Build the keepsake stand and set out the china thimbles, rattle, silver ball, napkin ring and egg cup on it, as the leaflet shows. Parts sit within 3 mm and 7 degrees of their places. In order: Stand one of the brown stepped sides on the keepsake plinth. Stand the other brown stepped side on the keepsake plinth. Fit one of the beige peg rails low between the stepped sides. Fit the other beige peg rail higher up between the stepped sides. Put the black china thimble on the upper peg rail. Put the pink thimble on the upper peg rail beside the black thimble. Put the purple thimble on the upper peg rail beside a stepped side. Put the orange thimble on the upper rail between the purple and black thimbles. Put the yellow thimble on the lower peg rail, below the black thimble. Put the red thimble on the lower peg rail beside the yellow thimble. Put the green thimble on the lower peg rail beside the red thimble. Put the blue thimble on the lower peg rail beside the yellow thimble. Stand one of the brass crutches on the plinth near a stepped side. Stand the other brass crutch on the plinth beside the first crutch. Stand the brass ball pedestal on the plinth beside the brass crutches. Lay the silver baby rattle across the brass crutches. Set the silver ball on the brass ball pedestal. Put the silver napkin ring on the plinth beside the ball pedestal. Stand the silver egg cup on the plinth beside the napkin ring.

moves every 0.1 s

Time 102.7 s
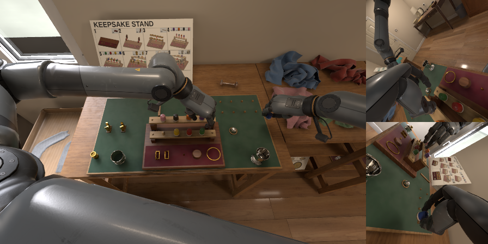C557 R581633345505592538407490536004t516532624i525562625m506544566r487541559e626544249 L515620329514598514410506543020t516479624i526429625m506456575r487460566e403562311 E514558

R458472499 L462476505498511502500
R454480498 L454490506497514502500
R450486495 L451500506497514502500
R449488494 L451506506497514503500
R450489493 L450510506497515504500
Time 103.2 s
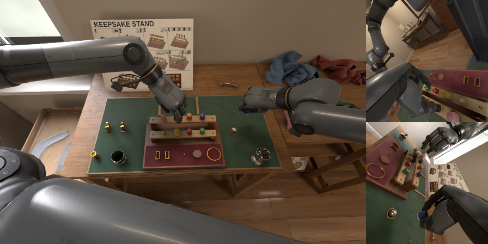C557 R556623343506593537407491536004t516532624i525562625m506545565r487542558e625541253 L490617332513599507423505563020t516479624i526428625m506456575r487460566e393552303 E514558

R450488493 L449512507498515504500
R449489493 L449513507498514503500
R449491492 L449513507498514503500e494492492
R449493491 L449515507498515504500
R449494491 L451516508498515504500
